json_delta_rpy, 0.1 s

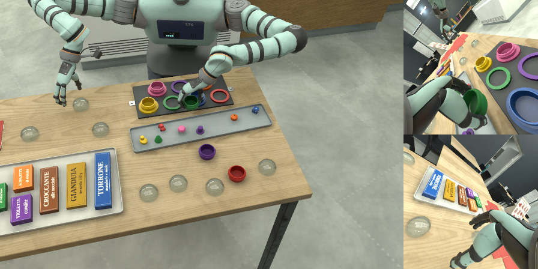R 595 -340 931, 0 0 -100, 90 -43 0, 71, tips 13 -3 105, 18 81 106, 4 81 105. L 551 52 871, 1 0 -100, -34 94 0, 47, tips 13 -8 105, 17 -68 105, 4 -67 106. Base. Camera 1514 69 1822, -65 2 -76, -1 100 3

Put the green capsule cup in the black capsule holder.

{"right": {"position": {"x": -0.1, "y": -0.4, "z": -0.1}}, "left": {"position": {"x": -11.6, "y": -15.7, "z": -1.0}, "grip": 0.39}}
